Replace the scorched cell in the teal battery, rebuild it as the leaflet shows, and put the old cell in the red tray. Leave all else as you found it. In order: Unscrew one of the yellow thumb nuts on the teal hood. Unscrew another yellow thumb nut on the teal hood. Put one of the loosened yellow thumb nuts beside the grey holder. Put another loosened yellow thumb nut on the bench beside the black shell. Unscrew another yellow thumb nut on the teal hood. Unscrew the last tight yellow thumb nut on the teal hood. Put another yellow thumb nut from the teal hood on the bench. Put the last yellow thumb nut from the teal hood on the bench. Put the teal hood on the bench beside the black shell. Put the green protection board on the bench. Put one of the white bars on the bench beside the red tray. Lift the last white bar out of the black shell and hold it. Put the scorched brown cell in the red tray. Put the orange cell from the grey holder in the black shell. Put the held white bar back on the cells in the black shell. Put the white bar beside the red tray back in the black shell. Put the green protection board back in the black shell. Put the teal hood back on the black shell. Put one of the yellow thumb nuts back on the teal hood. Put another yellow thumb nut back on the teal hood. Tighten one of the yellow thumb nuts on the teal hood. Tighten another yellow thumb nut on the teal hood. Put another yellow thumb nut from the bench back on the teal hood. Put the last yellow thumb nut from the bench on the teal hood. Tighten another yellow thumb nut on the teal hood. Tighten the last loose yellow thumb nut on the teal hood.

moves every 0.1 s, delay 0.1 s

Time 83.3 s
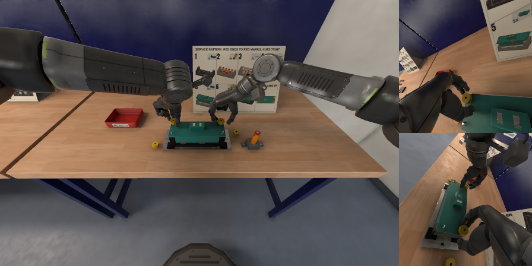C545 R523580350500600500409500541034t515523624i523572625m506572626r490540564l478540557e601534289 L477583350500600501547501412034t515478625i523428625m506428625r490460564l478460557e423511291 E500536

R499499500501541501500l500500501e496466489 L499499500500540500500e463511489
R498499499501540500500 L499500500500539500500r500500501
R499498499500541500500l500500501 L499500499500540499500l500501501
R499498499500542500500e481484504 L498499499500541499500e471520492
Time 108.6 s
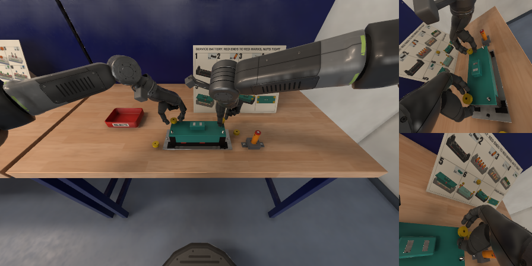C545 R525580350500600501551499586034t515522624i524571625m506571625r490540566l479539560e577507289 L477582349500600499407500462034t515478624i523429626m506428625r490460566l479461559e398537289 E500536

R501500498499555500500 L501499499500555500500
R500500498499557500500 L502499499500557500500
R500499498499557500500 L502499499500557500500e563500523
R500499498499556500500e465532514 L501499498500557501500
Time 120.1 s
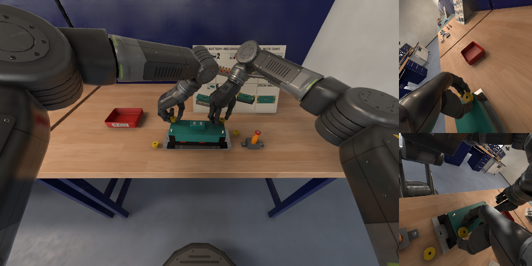C545 R521579348499600499418499443034t515522625i524571625m506571625r490540566l479539559e579541301 L476580349499600501600501496017t515469624i524435625m506438625r490459561l479460556e445514296 E500536

L498505499l500500498
L498505498t501481494i499509497r500499497l500499498
hold
Lr500499498l500499498
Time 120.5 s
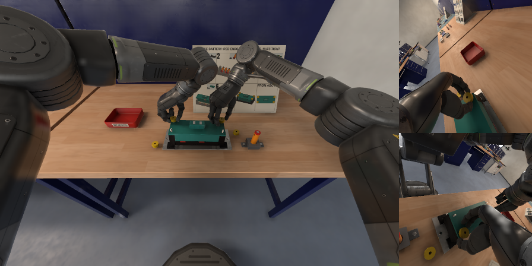C545 R521580349499600499418499443034t515522625i524571625m506571625r490540566l479539559e579541301 L476581350499600502600501496017t516469624i524436625m506439625r490459559l479460553e445514296 E500536

hold
L499503497
L499501497r500499499l500499499
L499498496
L500496496
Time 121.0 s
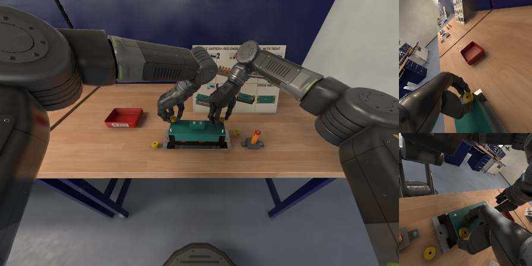C545 R521580348499600499418499443034t515522625i524571625m506571625r490540566l479539559e579541300 L476580349499600502600501496017t516469624i524436625m506439625r490458556l478458551e445514296 E500536

L500495498
L501495499
L502496499t500483494i498507498m499509496r499499500
L503496499t500481494i498509498m499510496
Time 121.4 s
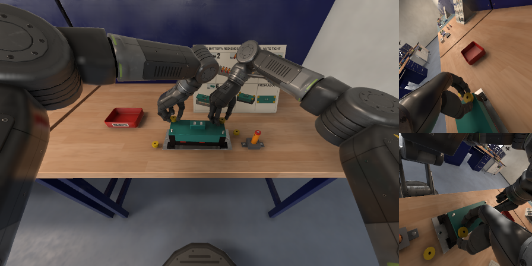C545 R521579348499600499418499443034t515522625i524571625m506571625r490540566l479539559e579541300 L477579349499600501600501496017t516469624i524435625m506438625r490458556l478458551e445514296 E500536

L504497499
hold
Lt501483494m500511495
hold
L502498499
hold
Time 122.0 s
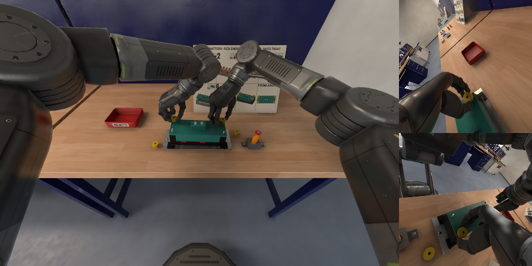C545 R521579348499600499418499443034t515522625i524571625m506571625r490540566l479539559e579541300 L478579349499600501600501496017t515468624i524434625m505438626r489457556l478458551e446514296 E500536

L501500499
L500502499e502500500
L499503499
L500501499
L499501499
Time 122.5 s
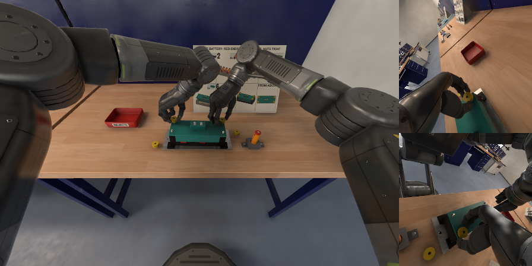C545 R521579348499600499418499443034t515522625i524571625m506571625r490540566l479539559e579541300 L477580349499600501600501496017t515468624i524434626m505437626r489457556l478458551e446514296 E500536

L498501499
L497501499
L497499499
hold
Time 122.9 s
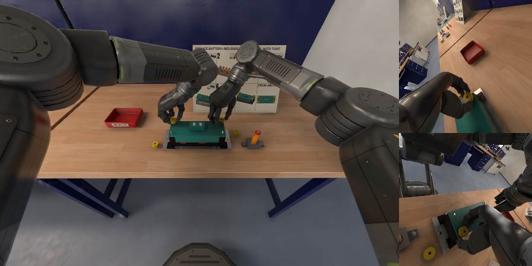C545 R521579348499600499418499443034t515522625i524571625m506571625r490540566l479539559e579541300 L476582349499600501600501496017t515468624i524435625m505438625r489457556l478458551e445514296 E500536

L498499499t500484494i499509497m500510495
Lt500482494m500511495
hold
Rt500503500i500498500m500498500 Lm500510496
Rt500506500i500495500m500495500
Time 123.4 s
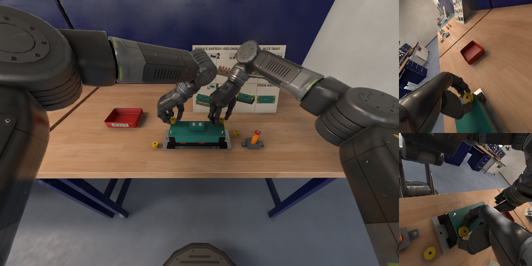C545 R521579348499600499418499443034t515522625i524571625m506571625r490540566l479539559e579541300 L476582349499600501600501496017t515469624i524436625m505439625r489457556l478458551e445514296 E500536

L499499499
Rt500505500i500495500m500495500
Rt500505500i500495500m500495500
R499499499t499500500i500495500m500495500 Lt500487496i499505499m501507497
